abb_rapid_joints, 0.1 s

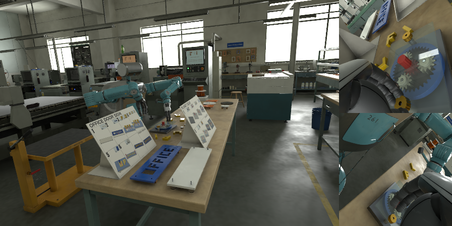R joints 113 60 -88 101 132 -81 -70, 457 -224 179, 7 6 -100, -34 94 3, 45, tips 15 17 124, 21 77 125, 4 77 125. L joints 116 37 -111 124 60 -51 54, 471 59 62, 3 5 -100, -70 71 1, 15, tips 15 -32 124, 21 -64 125, 5 -61 123. Torso joints 209. Base. Camera 1463 -1293 518, -57 79 -23, 82 57 -6
T_ROB_R: MoveAbsJ [113.4,60.4,-88.2,101.0,131.9,-81.1,-69.6], vmax, fine, tool0;
T_ROB_R: g_MoveTo 44.8;
T_ROB_R: Set_thumb [15.2,16.9,124.4];
T_ROB_R: Set_index [21.1,76.7,125.5];
T_ROB_R: Set_middle [4.3,76.7,125.4];
T_ROB_L: MoveAbsJ [115.9,36.6,-110.5,124.0,59.7,-50.6,54.3], vmax, fine, tool0;
T_ROB_L: g_MoveTo 15.4;
T_ROB_L: Set_thumb [14.7,-31.9,123.6];
T_ROB_L: Set_index [21.5,-63.7,124.6];
T_ROB_L: Set_middle [4.8,-60.8,123.5];
Set_torso [208.7];
Set_base [0.0,0.0,0.0];

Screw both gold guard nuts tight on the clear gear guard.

T_ROB_R: g_MoveTo 44.9;
T_ROB_R: Set_thumb [15.0,16.8,124.4];
T_ROB_R: Set_index [20.6,76.6,124.8];
T_ROB_R: Set_middle [4.2,77.4,125.8];
T_ROB_L: MoveAbsJ [115.8,36.5,-110.6,124.0,59.8,-50.1,53.8], vmax, fine, tool0;
T_ROB_L: g_MoveTo 0.8;
T_ROB_L: Set_thumb [21.8,-66.0,107.4];
T_ROB_L: Set_index [20.1,-41.5,115.7];
T_ROB_L: Set_middle [5.0,-52.2,119.8];
Set_base [-0.1,0.1,0.0];
